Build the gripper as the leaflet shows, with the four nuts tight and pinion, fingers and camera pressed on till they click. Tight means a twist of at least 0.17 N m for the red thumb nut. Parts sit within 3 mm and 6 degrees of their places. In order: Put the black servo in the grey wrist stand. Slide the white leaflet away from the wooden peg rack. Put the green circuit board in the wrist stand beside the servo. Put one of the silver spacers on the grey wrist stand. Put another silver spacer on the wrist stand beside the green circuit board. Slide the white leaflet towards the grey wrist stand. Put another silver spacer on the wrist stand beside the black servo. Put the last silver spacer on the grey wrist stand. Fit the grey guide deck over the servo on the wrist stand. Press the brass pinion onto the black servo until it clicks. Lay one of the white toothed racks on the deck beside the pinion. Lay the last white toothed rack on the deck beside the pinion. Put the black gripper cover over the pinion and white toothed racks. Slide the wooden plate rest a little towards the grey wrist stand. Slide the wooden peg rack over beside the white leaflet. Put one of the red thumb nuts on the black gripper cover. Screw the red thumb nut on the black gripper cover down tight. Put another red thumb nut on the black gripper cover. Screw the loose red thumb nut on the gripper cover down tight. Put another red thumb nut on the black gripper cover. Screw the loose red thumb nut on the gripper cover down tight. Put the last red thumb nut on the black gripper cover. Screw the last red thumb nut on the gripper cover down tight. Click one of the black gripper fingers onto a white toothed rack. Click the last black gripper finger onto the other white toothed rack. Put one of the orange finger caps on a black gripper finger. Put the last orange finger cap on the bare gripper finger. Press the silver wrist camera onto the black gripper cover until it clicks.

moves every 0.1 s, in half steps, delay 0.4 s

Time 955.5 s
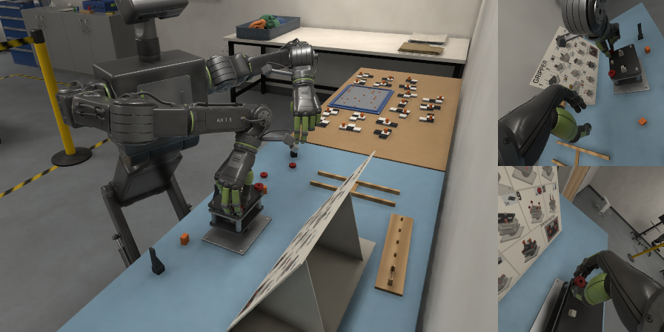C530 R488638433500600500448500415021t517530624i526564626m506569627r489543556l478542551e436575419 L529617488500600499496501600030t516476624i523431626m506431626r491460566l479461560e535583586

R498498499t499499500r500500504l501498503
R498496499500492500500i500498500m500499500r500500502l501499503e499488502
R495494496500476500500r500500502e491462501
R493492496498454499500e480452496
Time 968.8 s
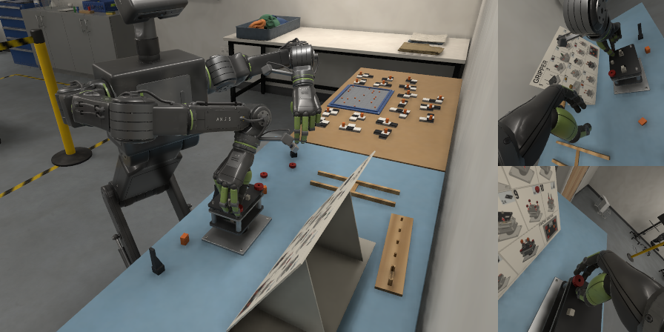C530 R487638433500600500447500415020t508531623i527568626m505566625r490543556l478542551e436574419 L529617488500600499496501600030t516476624i523431626m506431626r491460566l479461560e535583586

R496496501r500500504l500500503
R496494499500492500500t502500501m500497500r500500502l500500502
R497494497500474500500r500500502e493468502
R497492497500454500500l501500501e482450498
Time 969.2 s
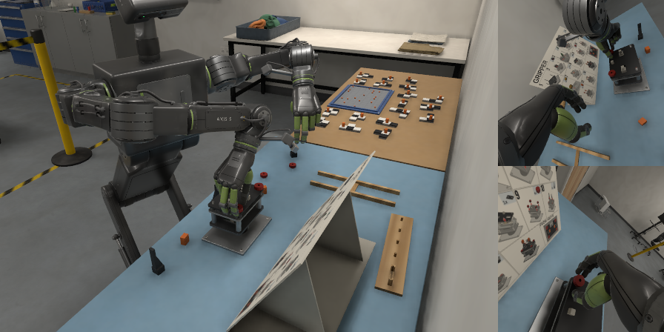C530 R487638433500600500447500415031t513525624i524570625m506572625r490541562l478540556e436574419 L529617488500600499496501600030t516476624i523431626m506431626r491460566l479461560e535583586

R494490498500434500500l501500501e469460486
R494494498500424500500r500499501e460474475
R496500499501420498500e452492466
R498502499501426498500l500499501
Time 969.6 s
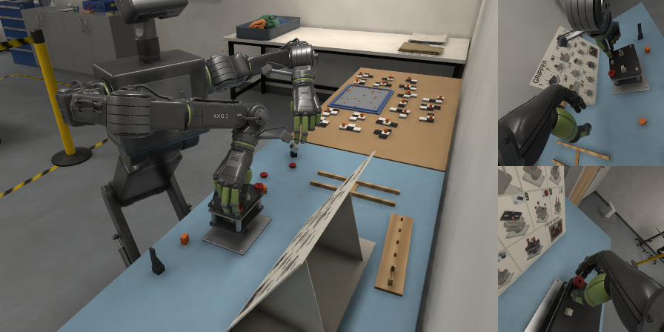C530 R487637432500600500464500407029t515525625i524569625m506569625r490541565l478540558e434568418 L529617488500600499496501600030t516476624i523431626m506431626r491460566l479461560e535583586

R497504501500440500500
R497502501500460500500t500506500i500496500m500495500
R497502501500482500500
Rt500506500i500495500m500495500
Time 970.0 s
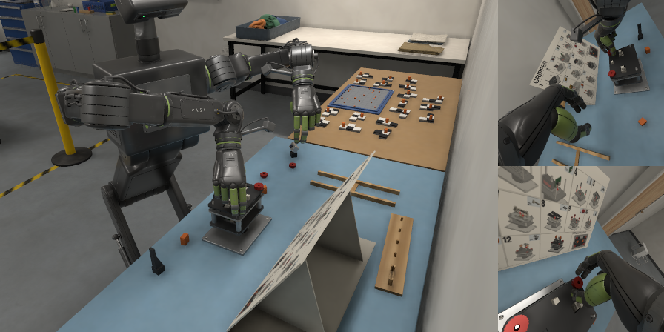C530 R487637432501600500522500402029t515525625i524569625m506569625r490540566l479540559e424565412 L529617488500600499496501600030t516476624i523431626m506431626r491460566l479461560e535583586

Rt500506500i500495500
R496500499t500502499i500495500m500500499
Rt501509497i499497499m500495498l501500499
Rt502519493i498493497m500491496r500500497l501500498
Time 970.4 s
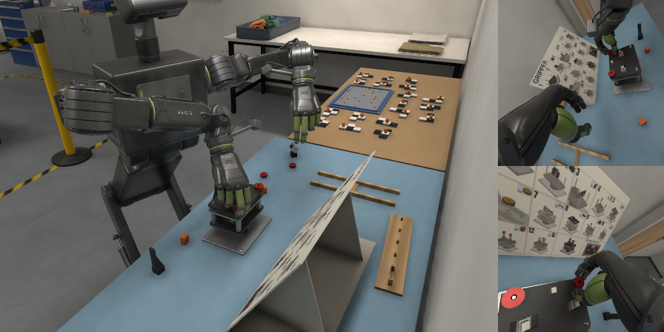C530 R487638432500600500540500408020t515529625i524565625m506565626r490540566l478539560e420565409 L529617488500600499496501600030t516476624i523431626m506431626r491460566l479461560e535583586

Rt502521493i498492497m499490497l501500497
Rt501519494m499492497r500500497
Rr500500497l501500497
R498500499501506498500r500500497
R497500501501520498500t501519494m500492497l501501498
R497500501500536500500t502521492i499490497m500490496r500501497l500500498
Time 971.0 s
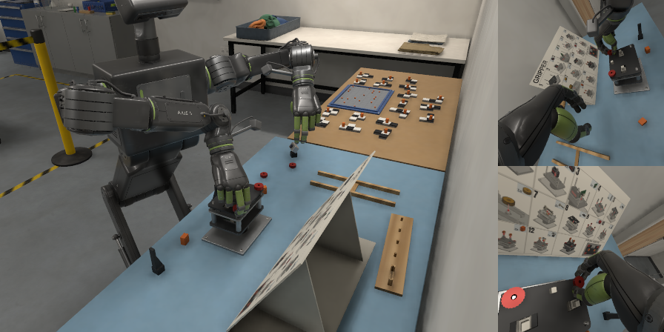C530 R487638432500600500539500408017t516532624i523564625m506564625r490540564l479539557e420565409 L529617488500600499496501600030t516476624i523431626m506431626r491460566l479461560e535583586

R497500501500550500500t503522492l500500498
R497500503500558500500t504524491i498489496m500488495r500501497l500500498
R499498504500562500500t506524491l500501498e543510528
R497498501499562502500r500501498
